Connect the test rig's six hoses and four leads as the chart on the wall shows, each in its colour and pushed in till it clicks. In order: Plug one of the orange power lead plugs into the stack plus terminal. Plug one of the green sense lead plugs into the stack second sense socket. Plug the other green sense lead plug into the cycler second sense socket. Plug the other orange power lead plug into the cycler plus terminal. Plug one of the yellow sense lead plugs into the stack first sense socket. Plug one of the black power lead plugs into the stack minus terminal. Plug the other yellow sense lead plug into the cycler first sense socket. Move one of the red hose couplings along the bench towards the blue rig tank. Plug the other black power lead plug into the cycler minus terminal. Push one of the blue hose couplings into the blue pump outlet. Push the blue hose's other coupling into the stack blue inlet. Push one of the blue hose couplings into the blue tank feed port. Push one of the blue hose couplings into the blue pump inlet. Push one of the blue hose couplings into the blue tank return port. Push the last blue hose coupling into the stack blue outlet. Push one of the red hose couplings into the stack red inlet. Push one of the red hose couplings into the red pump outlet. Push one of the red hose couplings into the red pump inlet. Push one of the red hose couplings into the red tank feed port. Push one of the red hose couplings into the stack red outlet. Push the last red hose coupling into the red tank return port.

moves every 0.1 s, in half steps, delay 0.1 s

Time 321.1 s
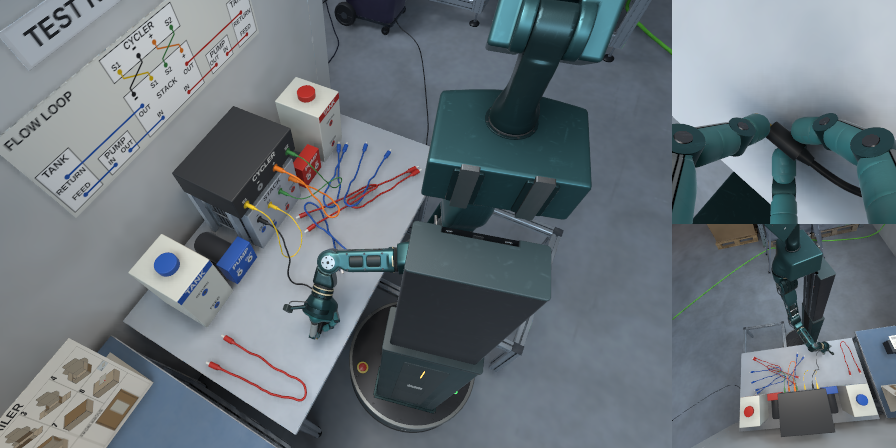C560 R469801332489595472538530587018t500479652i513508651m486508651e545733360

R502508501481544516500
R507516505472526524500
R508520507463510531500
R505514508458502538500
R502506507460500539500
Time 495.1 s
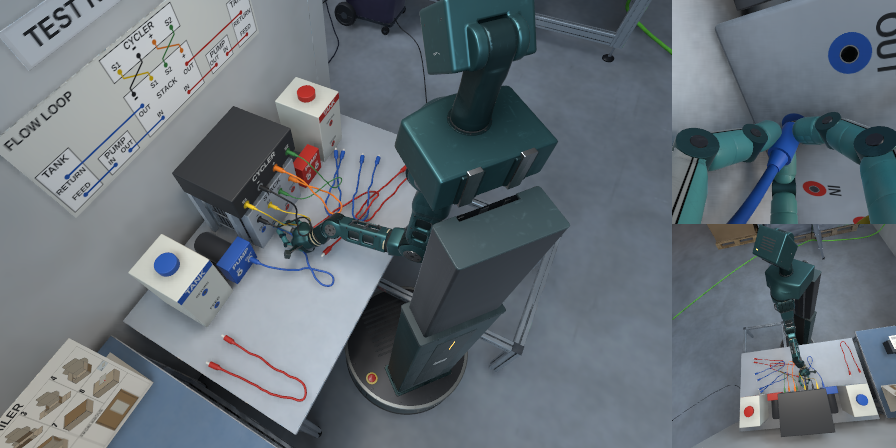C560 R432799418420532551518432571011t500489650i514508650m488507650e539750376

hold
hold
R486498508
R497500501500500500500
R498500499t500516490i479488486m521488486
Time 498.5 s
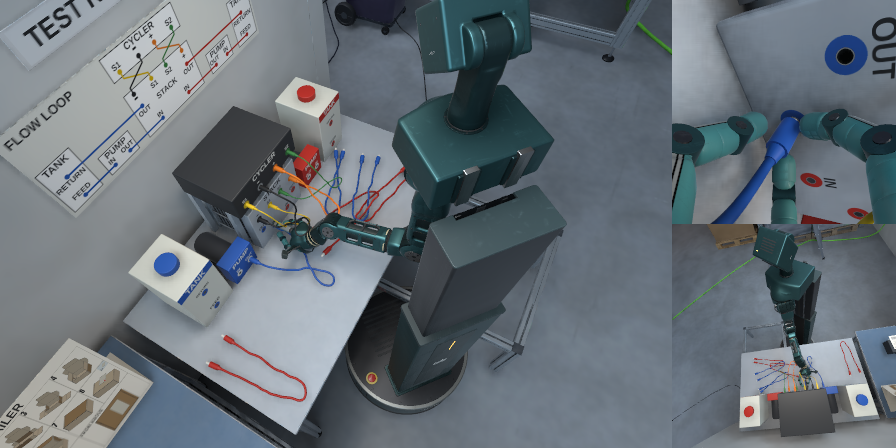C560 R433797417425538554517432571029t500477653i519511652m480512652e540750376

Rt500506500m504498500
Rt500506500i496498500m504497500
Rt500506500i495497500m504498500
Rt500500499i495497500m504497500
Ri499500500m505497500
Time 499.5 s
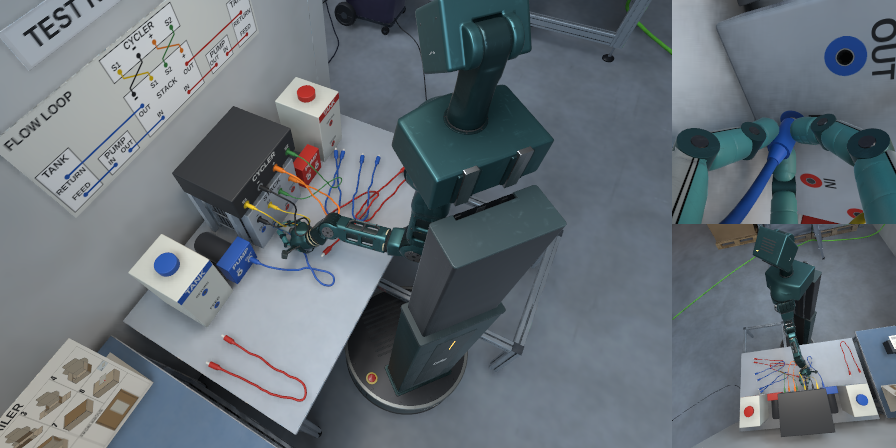C560 R433797417425538554517432571012t500487652i512507652m487507652e540750376

hold
R496500505t500521489i477487484m523487484
R488500508t500522488i476486483m524486483
R483500511t500523487i474485482m525485482
R479500516t500526485i472484479m528484479
R474502518t500528482i469482475m531482475
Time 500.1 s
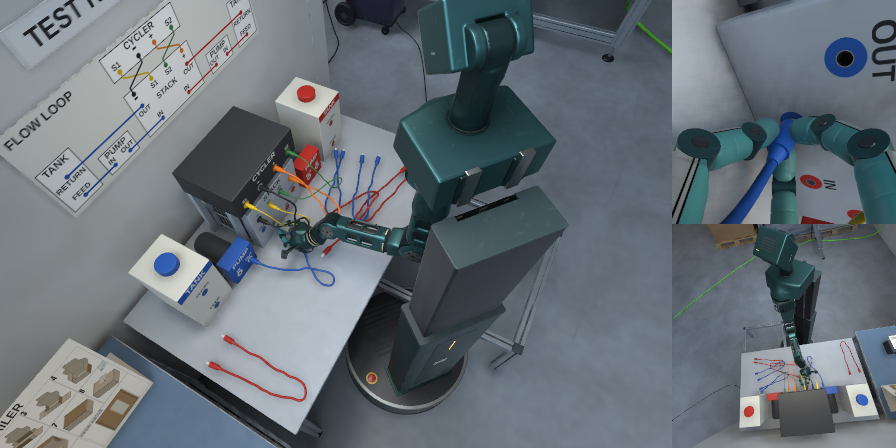C560 R433797417425538554517432571011t500487652i512507652m488507652e539750376

R469502520t500529481i468481473m532482473
R470502517i468482474m532482474
R471502515
R471500515
R473498516
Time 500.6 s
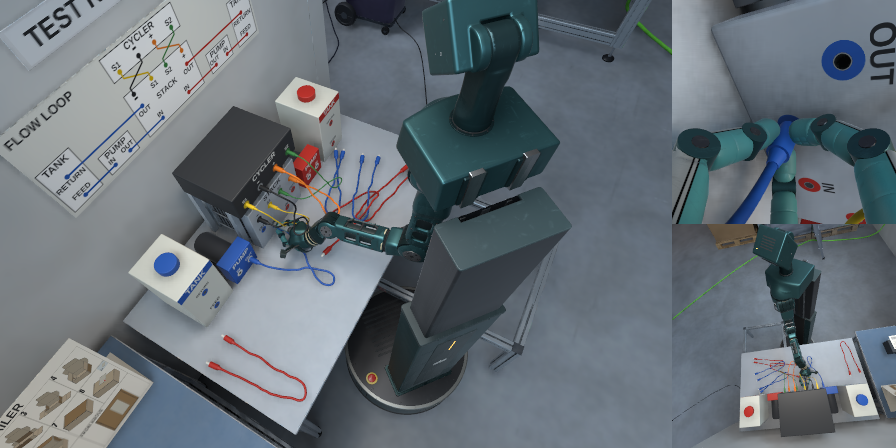C560 R432797418425538554517432571010t500487652i512507651m488507651e537750377

R474498518
R475498521
R476502523
R476504523
R477506521
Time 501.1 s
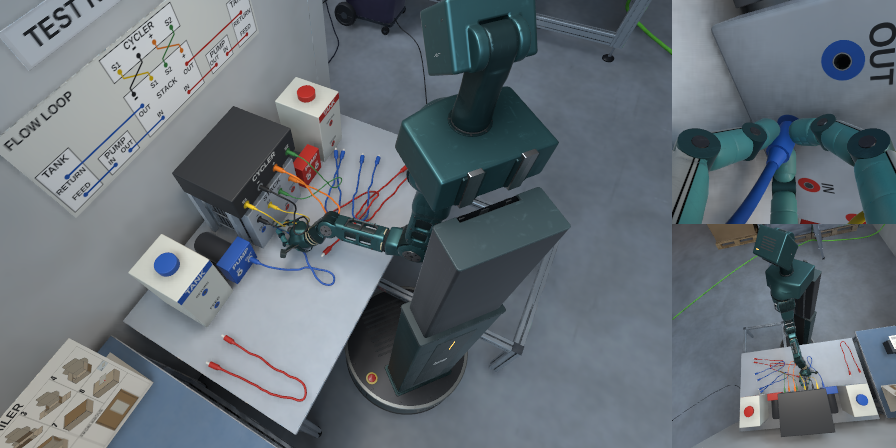C560 R432797418425538554516432571010t500487652i512507651m488507651e538750377

R475508521
R474508518
R473508516
R472506517
R474502518
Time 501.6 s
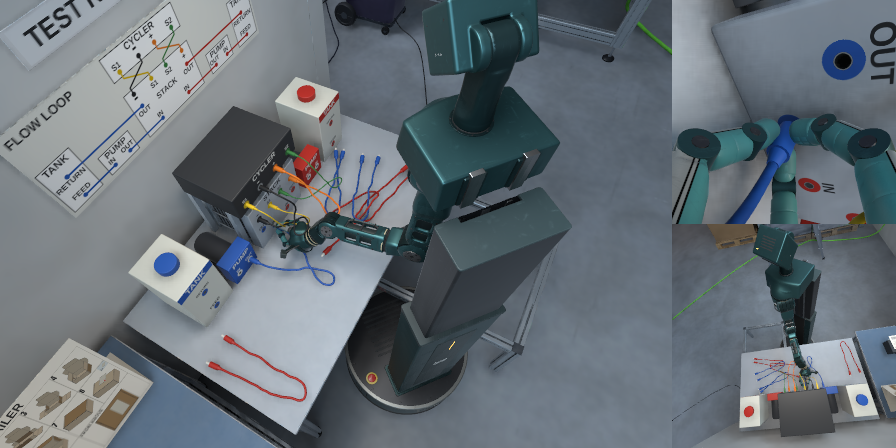C560 R432797418424537554517431571010t500487652i512507651m488507651e538750377

hold
hold
R488502510
R497500503t500528482i469482475m531482475
R499500502t500520488i477487484m523487484
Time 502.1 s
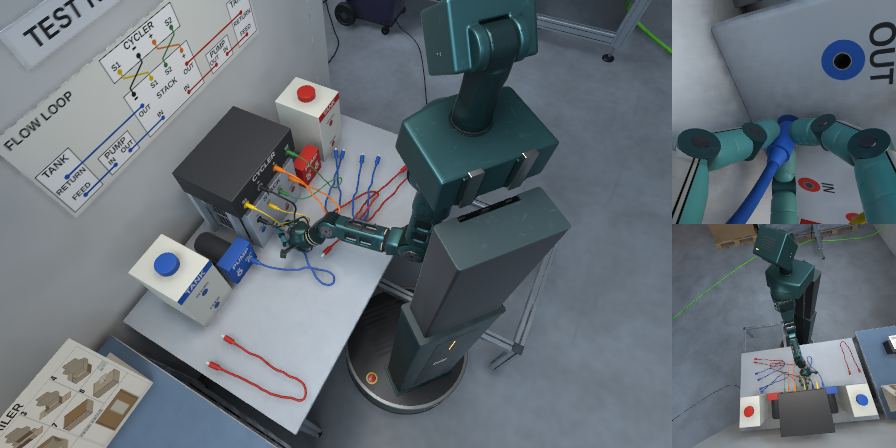C560 R432797418425537554517432571010t500487652i512507651m488507651e538750376

Rt500504496i494496496m507496495
Rt500492500i506504501m494503501
Rt500490500i509505502m492505501
Rt500490501i509505503m492505502
Rt500495501i508504502m495503501
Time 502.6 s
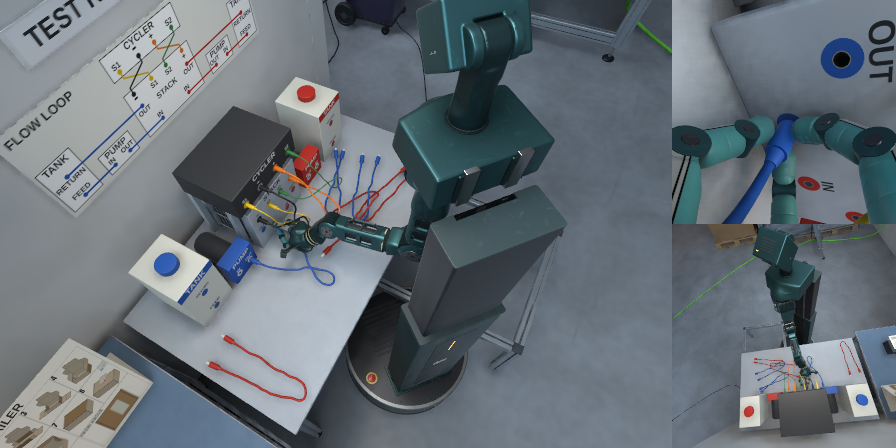C560 R432797418425537554517432571021t500481652i516509651m484509652e539750376

Rt500499500m499501500
Rt500501500
R503498499
R503498497t500501500
R503500497
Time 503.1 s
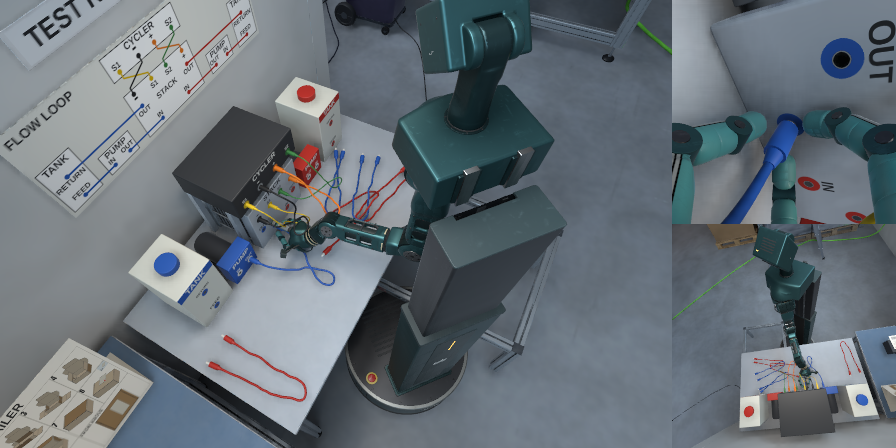C560 R432797418425538554517432571032t500477652i522513653m480512652e539750376

Ri500500499
Ri499500500
Ri499499500
Ri498499500
R502500501
R502502501i498499500
R502502501
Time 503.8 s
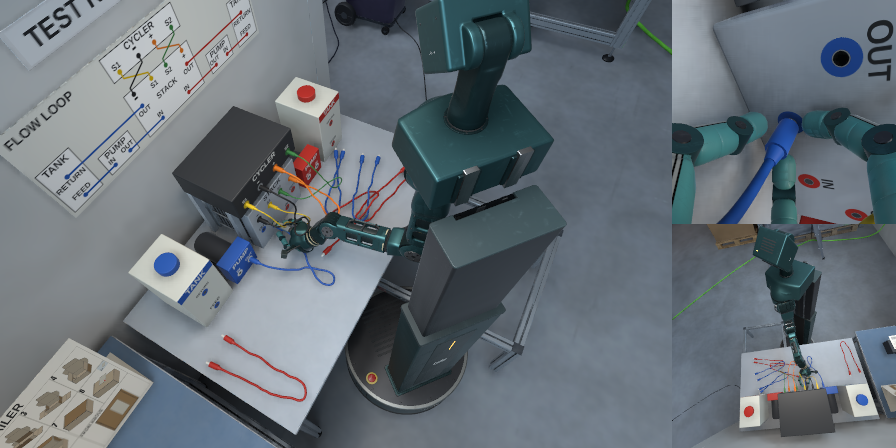C560 R433797417425538554517432571030t500477652i521512653m480512652e540750376

hold
Rt500503500i497498500m502499500
Rt500505500i495497500m504498500
Rt500505500i495497500
Rt500505500i495497500m504498500
Rt500505500i495497500m504498500
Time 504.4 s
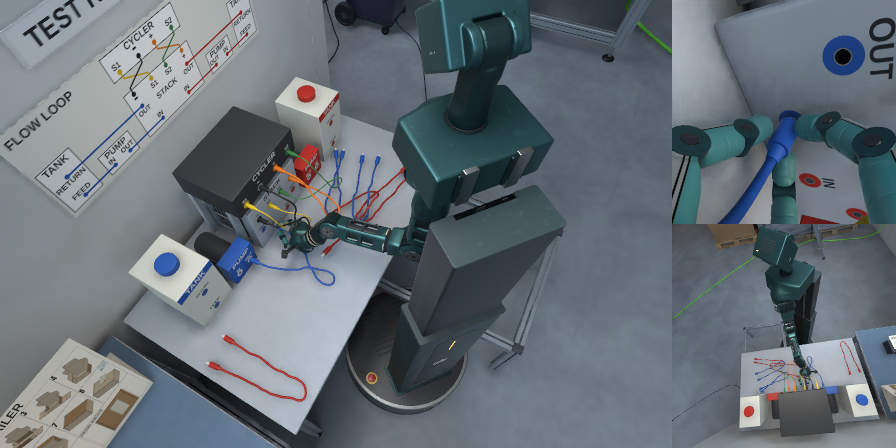C560 R433797417425538554517432571020t500482652i515509653m483510652e540750376

Rt500505500i495497500m504498500
Rt500500499i499499499m504498500
Rt500502499i497498499m501500500
Rt500510495i487493493m511494494
Rt500517492i479488487m518489488
Rt500518492i479488487m519489488
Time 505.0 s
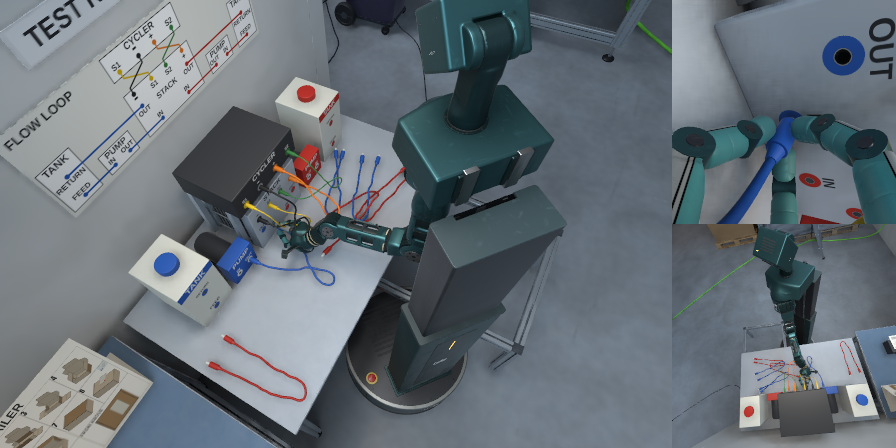C560 R433797417425538554517432571014t500484653i512507653m486508653e540750376

R502500501498500499500i479488487
Rt500516492
hold
Rt500518490i477487484m521488486
R499502502t500523487i472484479m526485481
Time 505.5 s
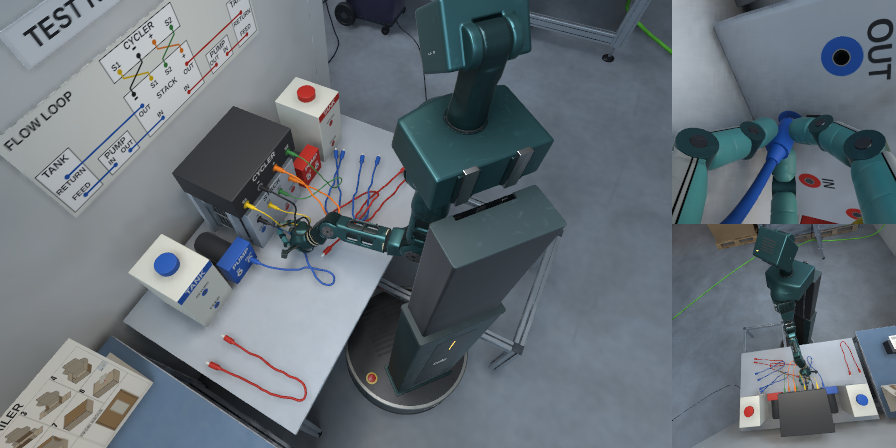C560 R433797417425538554517432571012t500486653i511507653m487507652e540750376

R494502504t500528482i466481471m532482474
R488502508i466480471
R482502513t500528482
R477502515
R472502519
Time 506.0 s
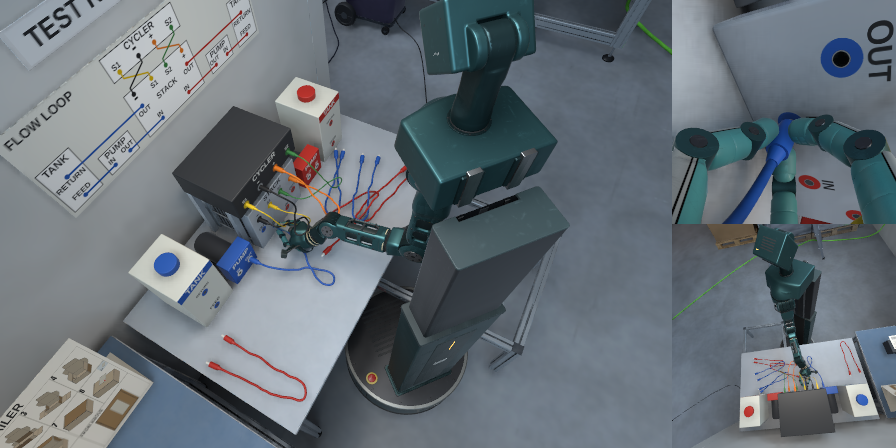C560 R433797418425538554517432571011t500486652i511506652m488507651e539750376

R469504520
R467504520
R466502517
R466500517
R467498520
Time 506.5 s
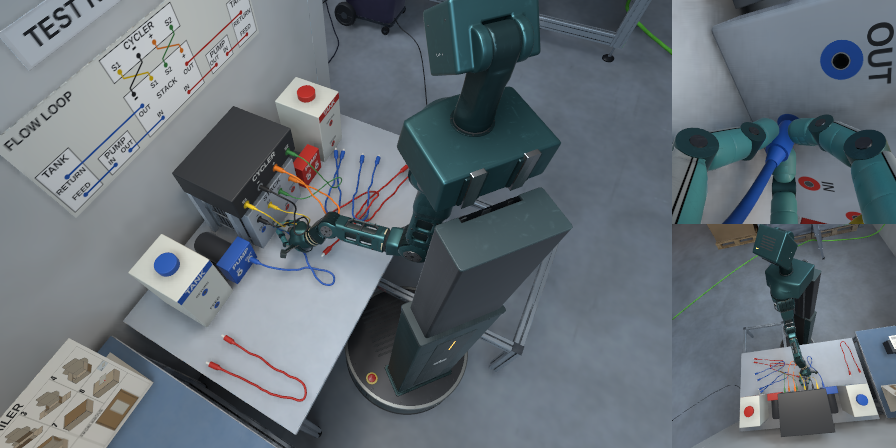C560 R432797418425538554517432571010t500487652i511506652m488507651e538750377

R470498523
R471498526
R471502526
R473504526
R471506526
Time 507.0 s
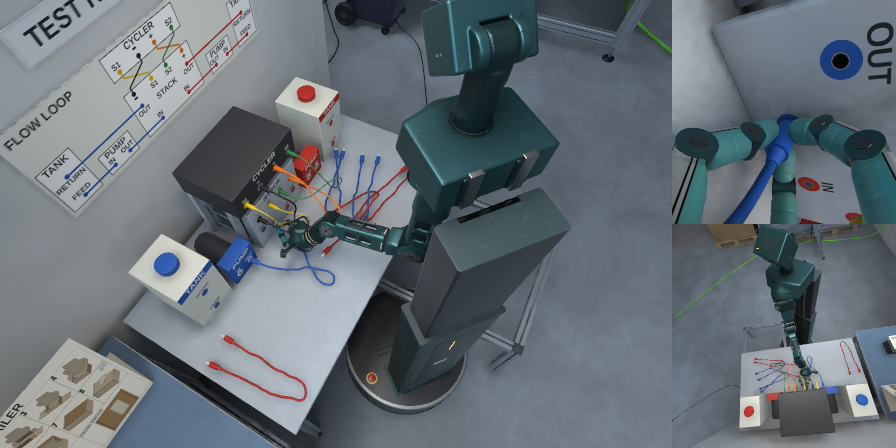C560 R432797418425539553516432572010t500487652i511506652m488507651e538750377

R470510523
R470510519
R470508517
R470506519
R472502519
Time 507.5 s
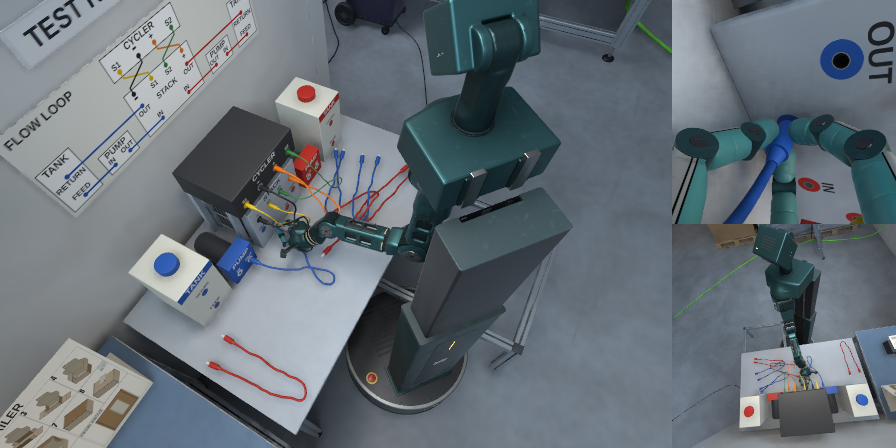C560 R432797418425538554517432571010t500487652i511506652m488507651e537750377

hold
R471502521500502500500
hold
hold
R468504522502500505500
